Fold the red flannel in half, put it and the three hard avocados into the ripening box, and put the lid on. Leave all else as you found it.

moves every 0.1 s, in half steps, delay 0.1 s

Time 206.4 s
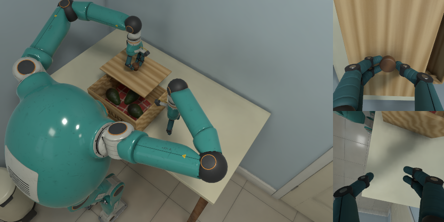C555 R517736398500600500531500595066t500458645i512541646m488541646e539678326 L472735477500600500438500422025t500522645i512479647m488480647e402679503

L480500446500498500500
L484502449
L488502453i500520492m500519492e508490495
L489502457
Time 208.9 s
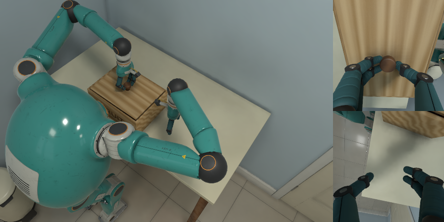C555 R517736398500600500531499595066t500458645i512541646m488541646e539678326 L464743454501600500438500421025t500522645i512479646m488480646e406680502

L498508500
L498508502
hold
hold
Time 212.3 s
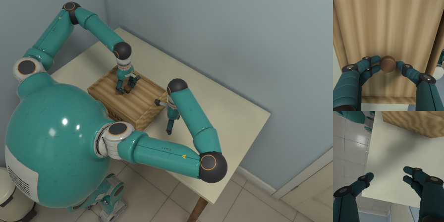C555 R517736398500600500531499595066t500458645i512541646m488541646e539678326 L464748454501600500438500421051t500535646i512467647m488468646e407682502

Lt500526500i500474500m500473500
L500492500t500520500i500480500m500479500
L500478500
L500464500
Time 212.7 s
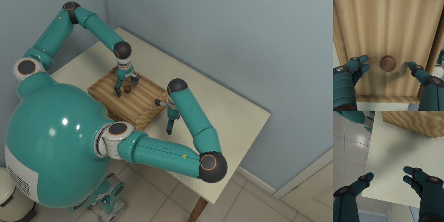C555 R517736398500600500531499595066t500458645i512541646m488541646e539678326 L464745454501600500438500421095t500557646i512445647m488445647e406680502

L498456498
L496450502500498500500m500499500
L492446505500496502500
L479442516500492502500
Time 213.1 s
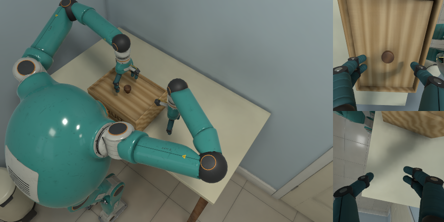C555 R517736398500600500531499595066t500458645i512541646m488541646e539678326 L463734455501600500439500420098t500559646i512443647m488443647e404675501

L462440529500486502500e447464506
L447448542500482502500
L438462547500482502500
L436478549500480502500
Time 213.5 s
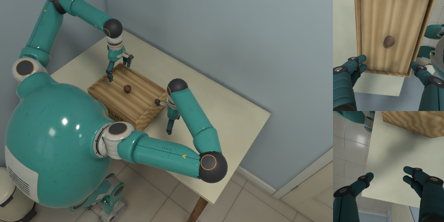C555 R517736398500600500531499595066t500458645i512541646m488541646e539678326 L452723463500600499449500414099t500559646i512443647m488443647e390670503

L438490551500478500500
L438498553500480502500e415502506
L438498553500480502500
L438496553502480500500
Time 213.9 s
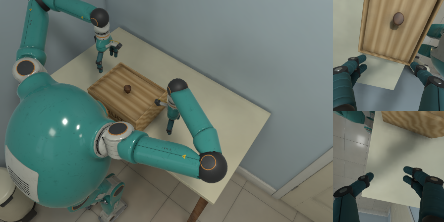C555 R517736398500600500531499595066t500458645i512541646m488541646e539678326 L439722474500600499464499407099t500559646i512443647m488443647e370670505

L438498555502480500500
L440500556500482502500
L444498552500484502500
L452498546500486500500e439502483
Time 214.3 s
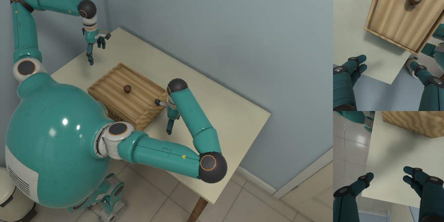C555 R517736398500600500531499595066t500458645i512541646m488541646e539678326 L424721487500600499479499402099t500559646i512443647m488443647e353673503

L457500541500486500500
L463500533502490500500
L470502526502492502500
L481498517
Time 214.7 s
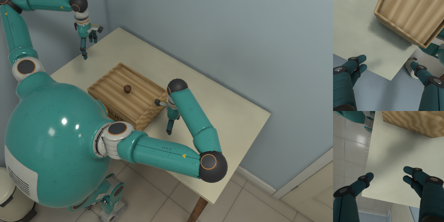C555 R517736398500600500531500595066t500458645i512541646m488541646e539677326 L417721494500600500485500401099t500559646i512443647m488443647e343674499

hold
L500500500500500500500
hold
hold
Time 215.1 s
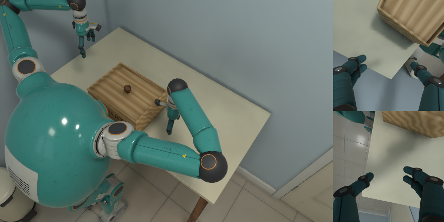C555 R517736398500600500531499595066t500458645i512541646m488541646e539677326 L416721495500600500486500401099t500559646i512443647m488443647e342674499

hold
hold
L500500500
hold
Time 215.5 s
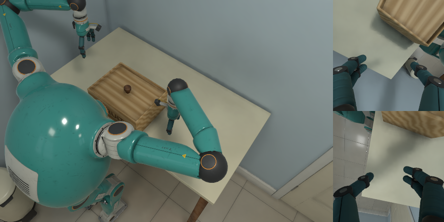C555 R517736398500600500531499595066t500458645i512541646m488541646e539677326 L416721494500600500486500401099t500559646i512443647m488443647e342674499

hold
hold
hold
hold
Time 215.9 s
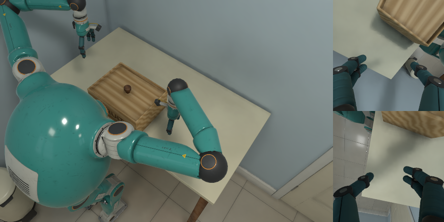C555 R517736398500600500531499595066t500458645i512541646m488541646e539677326 L416721494500600500486500401099t500559646i512443647m488443647e342674499

done
